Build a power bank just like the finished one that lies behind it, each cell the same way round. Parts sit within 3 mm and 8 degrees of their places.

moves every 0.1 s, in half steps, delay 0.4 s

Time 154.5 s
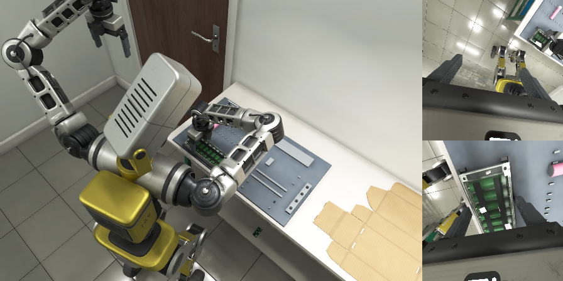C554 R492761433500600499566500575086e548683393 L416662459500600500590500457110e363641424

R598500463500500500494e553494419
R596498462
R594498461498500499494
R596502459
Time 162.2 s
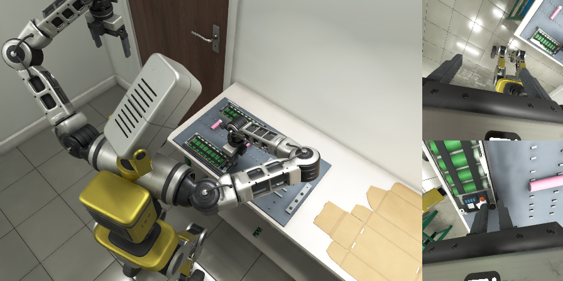C554 R525762414501600499566500575016e569684361 L416662459500600500590500457110e363641424

R500488500
R500494500
hold
hold
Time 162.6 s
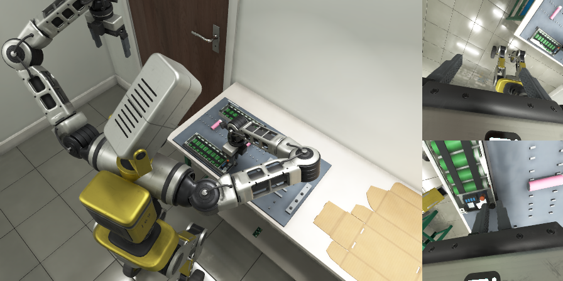C554 R525760414501600500566500575016e569683360 L416662459500600500590500457110e363641424

R500500500500500500484
hold
hold
hold
R500502500
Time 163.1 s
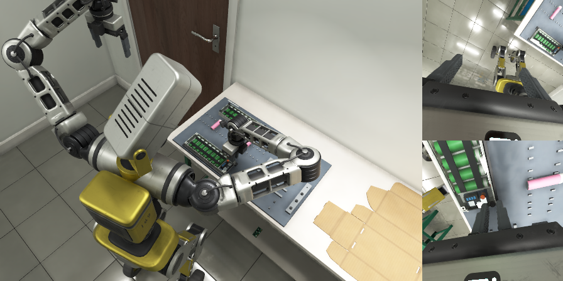C554 R525759414501600500566500575016e569683360 L416662459500600500590500457110e363641424

R500510500
R500518500
R500518500
R500518500
R500516500
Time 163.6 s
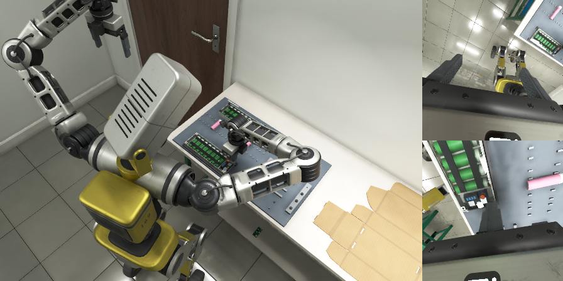C554 R525760414501600500566500575000e569683360 L416662459500600500590500457110e363641424

hold
hold
R508494496499500502514e502490491
R521476488499500502508
